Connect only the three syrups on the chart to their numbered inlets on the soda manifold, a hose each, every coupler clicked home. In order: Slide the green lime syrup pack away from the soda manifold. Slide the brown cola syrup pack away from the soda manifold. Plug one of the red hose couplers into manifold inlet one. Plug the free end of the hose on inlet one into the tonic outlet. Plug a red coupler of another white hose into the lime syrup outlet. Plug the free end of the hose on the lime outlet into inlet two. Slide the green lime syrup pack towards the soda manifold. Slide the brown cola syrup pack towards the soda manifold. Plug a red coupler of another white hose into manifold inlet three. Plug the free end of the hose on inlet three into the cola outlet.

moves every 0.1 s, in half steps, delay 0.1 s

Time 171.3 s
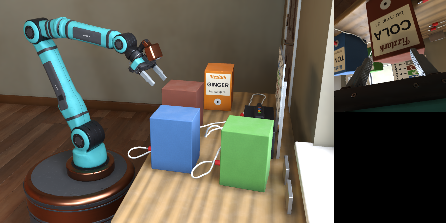C522 R489627656561566457558500582080

R493476488514576514500
R493484490518582513500
R493490492521584512500
R493496496522584509500
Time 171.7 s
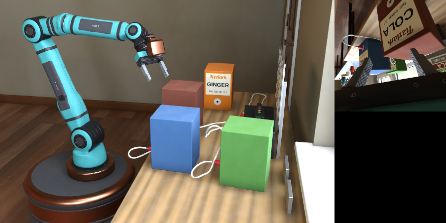C522 R488623654536574443585500553080

R492500498524582509500
R491502501525582506500
R493502503526584503500
R496502504526584500500
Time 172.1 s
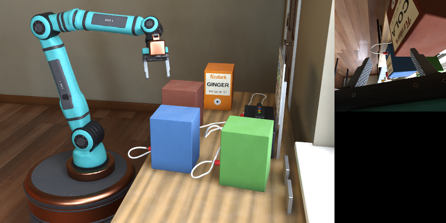C522 R487622653506582443600499509080

R498504504526584497500
R499504506525582492500
R500504506524582489500
R501502508523582488500
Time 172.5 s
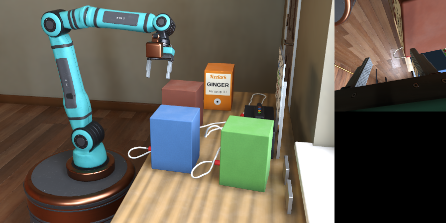C522 R487623654486589456595500468080

R502502508522584486500
R506500508520582483500
R507500507517582480500
R508500507513582479500
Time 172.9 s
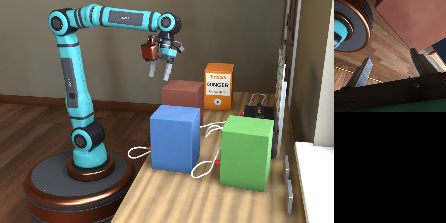C522 R487623655476595479566500424080

R508500506510582478500
R509502505509582478500
R512502502507582475500
R512506501502582474500
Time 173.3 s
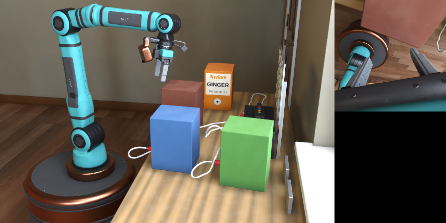C522 R489624656483598495524500403080

R512512500499580476500
R508532500498566480500
R506556501499548486500
R502580502498528490500
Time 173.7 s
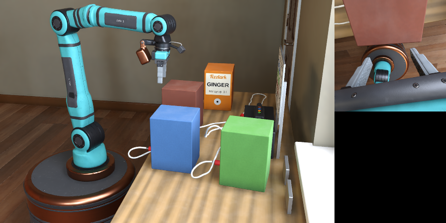C522 R491626656496600501479500402080

R501596502
R498598501
R498592501
R498566501
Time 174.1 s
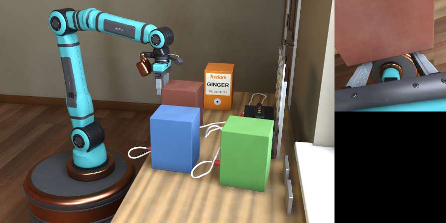C522 R492641656500600501467501405080

R496536501
R496512501
hold
hold
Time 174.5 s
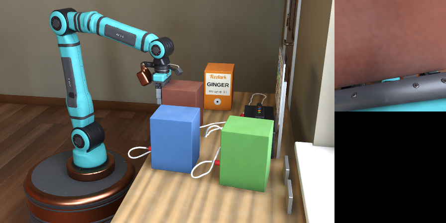C522 R492649656500600501468501405080

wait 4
R499496503
hold
hold
hold
R506498498
R515498495
R530498490
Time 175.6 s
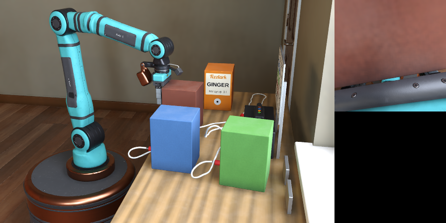C522 R492649656500600500468500405080

R542498486
R549498483
R557498481
R555496481
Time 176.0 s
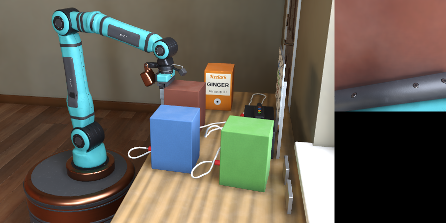C522 R497649654500600500468500405080

R553496482
R553496482
R551496483
R540494486
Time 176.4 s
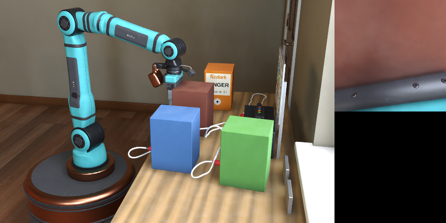C522 R505650651500600500468500405080

R521494493
R498494501
R485494505
hold
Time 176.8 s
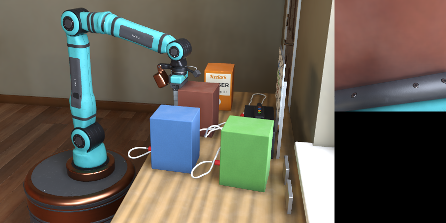C522 R510650650500600500468500405080

R487496505
hold
hold
hold
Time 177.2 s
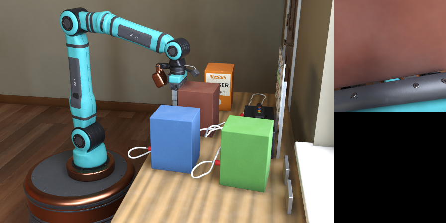C522 R508649650500600501468501405080

R498468501500500500462
R498438501
R498412501
R499402503
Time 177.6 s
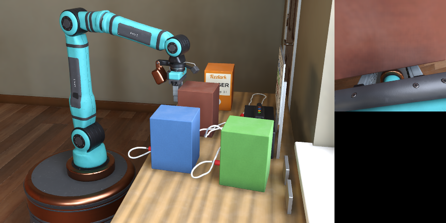C522 R508644650500600501468501405042

R498402505501494502500
R498406513501486504500
R499428528502464512500
R502452541503444518500
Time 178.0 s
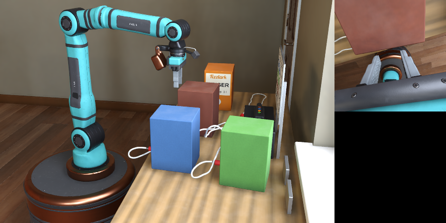C522 R508629651499600501472501404042

R503474551502428522500
R505486554500420524500
R504492554498418526500
R503494552495418526500
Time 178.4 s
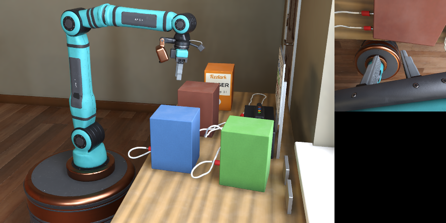C522 R509624659487599499511500401042

R503494551492420525500
R504494549489420522500
R505500550487420521500
R507512548485420519500
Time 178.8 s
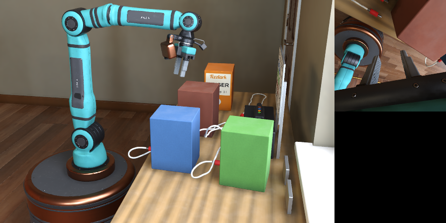C522 R510624666476596485554500416042

R509532549483420517500
R512556546481420515500
R511590543481426511500
R510618537481436508500
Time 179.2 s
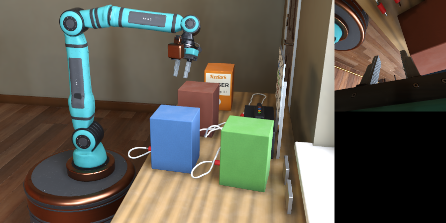C522 R512630674478591465586501449042

R506636528485450506500
R507638521490464502500
R504626511494478500500
R500606506
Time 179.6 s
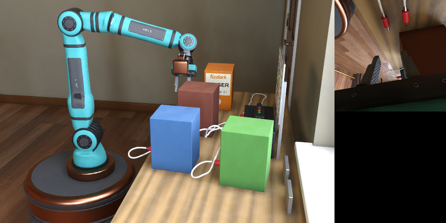C522 R514651679487587452597501475042

R499568502
R497534503
hold
hold
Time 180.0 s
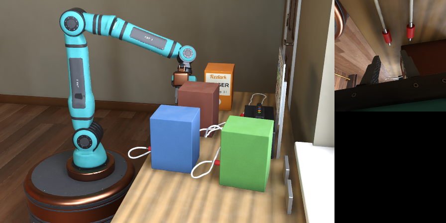C522 R514663679488586451597500478042

R498498500
hold
R498518500
R498552500
R498576500502502500500
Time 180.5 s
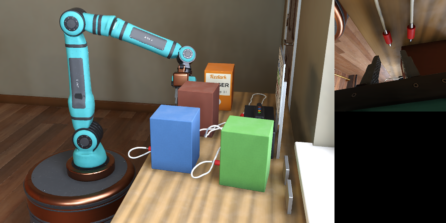C522 R514664679488587451597500478042

R500574502
R500556502
R499534502
R498520500
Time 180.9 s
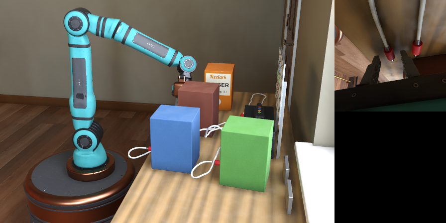C522 R514676679488587452597500477042

hold
hold
hold
R498498500500500500460
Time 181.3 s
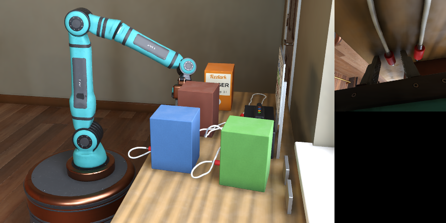C522 R514678679488587452597500477042

R498498500500500500460
R498498500500500500460
hold
hold
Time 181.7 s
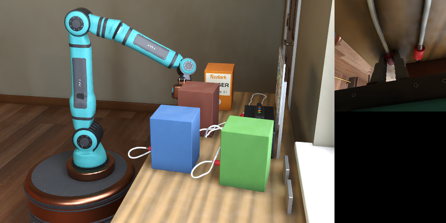C522 R514678679488587452597500477016

hold
R500488500
R500474500
R500452500
R498434500
R498434500
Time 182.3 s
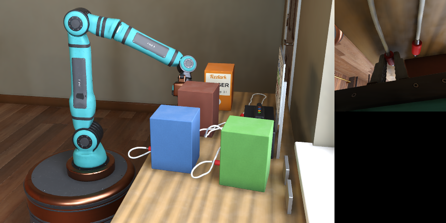C522 R514673679488587452597500477016

R498454500
R498478500
hold
hold
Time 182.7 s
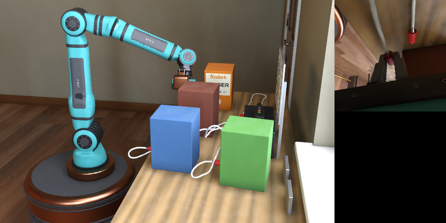C522 R514666679488587452597500477016

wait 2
R498492500
R498466500
R498432499
R494396493
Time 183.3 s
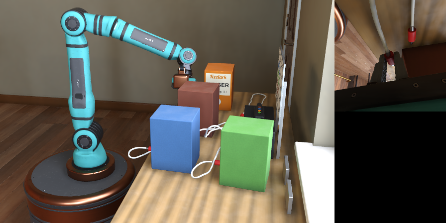C522 R514664679488587452597501477016

R490376484
R484364467
R477364448
R466376418
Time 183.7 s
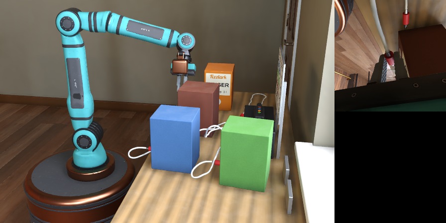C522 R513645676488587452597500477016

R458396393
R452422369498500500500
R451444357
R454462351
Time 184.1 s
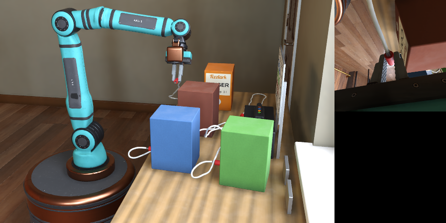C522 R506628659488587453597501477016

R459478345
R467492343498496499500
R475506342498488499500
R497518349497472497500
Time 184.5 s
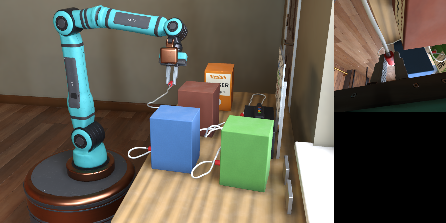C522 R500625634489587453598500478016

R523528360497454495500
R558532390497436492500
R588532424499422490500
R613530456500416488500
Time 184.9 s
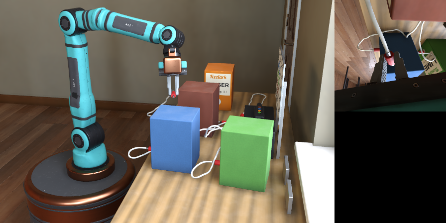C522 R505629612503587452600498504016

R629528478501414488500
R634528488503414488500
R636526492504414489500
R635526497506412487500
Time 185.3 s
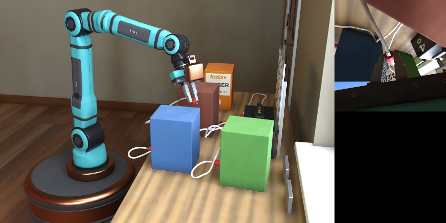C522 R525634607529587461587493549016

R633528498508412488500
R631532500508414491500
R626542500509418492500
R611558503508428494500
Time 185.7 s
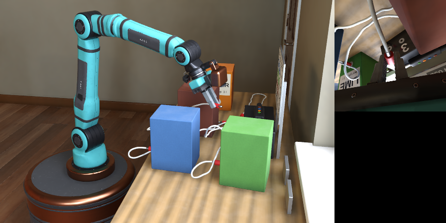C522 R547639607547587483553487584016

R589576503509440495500
R556594504506460498500
R528604503
R509602504
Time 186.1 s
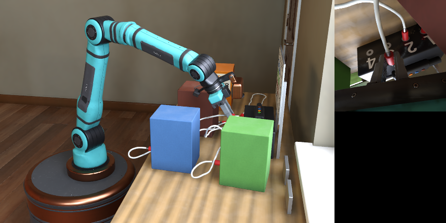C522 R561652607551586502524483595016

R501590504
R500576500497498495500
R497552503
R496528501
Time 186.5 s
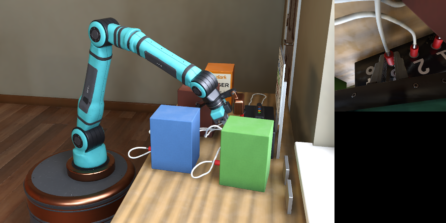C522 R562667607551586504523482596016

hold
hold
hold
hold
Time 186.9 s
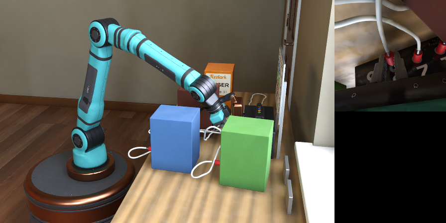C522 R561669607551586504522482596016

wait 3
R502494501500500502500
R506494501499500506500
R512494499
R516496498
R518496498
